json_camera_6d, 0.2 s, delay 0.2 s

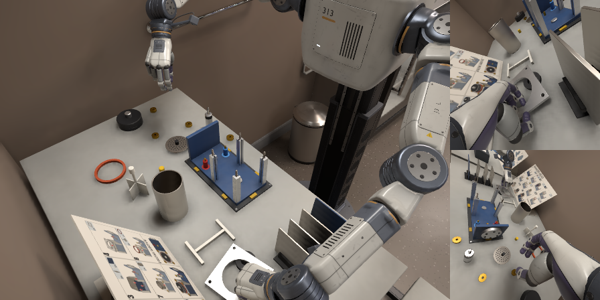R -181 -216 1035, 4 70 71, -10 71 -69, 28, tips 15 25 124, 23 69 125, 6 68 125, -10 41 66, -21 39 59. L 76 340 773, 5 70 71, 79 41 -46, 5, tips 18 -32 107, 19 -61 110, 6 -44 63, -10 -41 57, -21 -38 54. Base. Camera 1678, -3 -70 -71
{"right": {"position": [-0.181, -0.216, 1.035], "rotation": [0.994, 0.046, -0.094, -0.099, 0.713, -0.694], "gripper": 0.028, "thumb": [0.015, 0.025, 0.124], "index": [0.023, 0.069, 0.125], "middle": [0.006, 0.068, 0.125], "ring": [-0.010, 0.041, 0.066], "little": [-0.021, 0.039, 0.059]}, "left": {"position": [0.076, 0.340, 0.773], "rotation": [0.617, -0.579, 0.534, 0.786, 0.413, -0.460], "gripper": 0.005, "thumb": [0.018, -0.032, 0.107], "index": [0.019, -0.061, 0.110], "middle": [0.006, -0.044, 0.063], "ring": [-0.010, -0.041, 0.057], "little": [-0.021, -0.038, 0.054]}, "base": [0.000, 0.000, 0.000]}

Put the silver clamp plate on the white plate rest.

{"right": {"position": [-0.181, -0.216, 1.035], "rotation": [0.994, 0.046, -0.094, -0.099, 0.713, -0.694], "gripper": 0.028, "thumb": [0.015, 0.025, 0.124], "index": [0.023, 0.069, 0.125], "middle": [0.006, 0.069, 0.125], "ring": [-0.010, 0.040, 0.066], "little": [-0.021, 0.039, 0.059]}, "left": {"position": [0.075, 0.326, 0.757], "rotation": [0.617, -0.577, 0.535, 0.787, 0.471, -0.399], "gripper": 0.000, "thumb": [0.021, -0.055, 0.092], "index": [0.023, -0.036, 0.090], "middle": [0.006, -0.044, 0.063], "ring": [-0.010, -0.041, 0.057], "little": [-0.020, -0.038, 0.054]}, "base": [0.000, 0.000, 0.000]}
